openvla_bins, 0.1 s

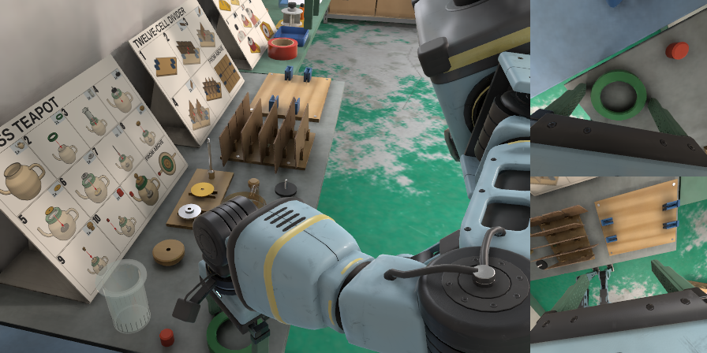R 119 -407 1153, 0 82 58, 23 -56 79, 110. L -45 237 691, 0 81 58, -60 -46 65, 110. Base. Camera 1409, 0 -82 -58

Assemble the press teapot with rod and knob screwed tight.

128 128 128 128 128 128 255 128 128 128 128 128 128 185 128 128 128
